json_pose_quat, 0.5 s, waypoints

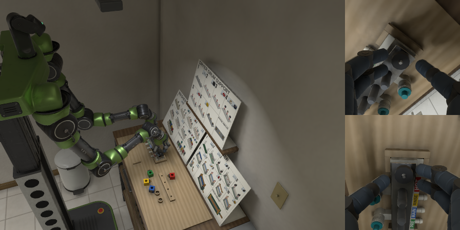R 585 -26 81, 0 0 -100, -99 -12 0, 34, tips 0 -25 145, 12 26 147, -12 27 147. L 587 164 82, 0 -1 -100, 85 53 0, 36, tips 0 26 145, 12 -27 147, -12 -26 147. Base. Camera 172 -1090 1353, 31 70 -65, 92 -38 4
{"right": {"position": [0.585, -0.026, 0.081], "rotation": [0.003, 0.748, -0.663, 0.000], "gripper": 0.034, "thumb": [0.000, -0.025, 0.145], "index": [0.012, 0.026, 0.147], "middle": [-0.012, 0.027, 0.147]}, "left": {"position": [0.587, 0.164, 0.082], "rotation": [0.003, 0.487, 0.873, -0.003], "gripper": 0.036, "thumb": [0.000, 0.026, 0.145], "index": [0.012, -0.027, 0.147], "middle": [-0.012, -0.026, 0.147]}, "base": [0.000, 0.000, 0.000]}

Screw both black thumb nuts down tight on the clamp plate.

{"right": {"position": [0.584, -0.026, 0.081], "rotation": [0.000, 0.771, -0.637, -0.001], "gripper": 0.035, "thumb": [0.000, -0.026, 0.145], "index": [0.012, 0.025, 0.146], "middle": [-0.012, 0.025, 0.147]}, "left": {"position": [0.586, 0.165, 0.082], "rotation": [0.001, 0.456, 0.890, -0.003], "gripper": 0.035, "thumb": [0.000, 0.027, 0.146], "index": [0.012, -0.025, 0.147], "middle": [-0.012, -0.025, 0.147]}}
